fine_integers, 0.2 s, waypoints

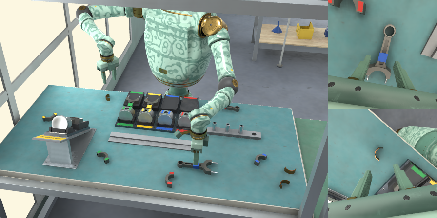R 359 -199 129, -1 1 -100, -98 18 1, 50. L 506 478 60, 1 0 -100, -86 -52 -1, 53. Base. Camera 1541 1127 1152, -64 -51 -57, -63 78 1
35882,-19913,12916,20085,-24150,-179,5034,50597,47771,5978,-27337,15395,-84,5272,0,0,0

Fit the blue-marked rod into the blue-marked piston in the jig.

35886,-19908,12910,20154,-24097,-189,5034,50230,48071,4127,-27405,15296,-88,5272,1,-1,0
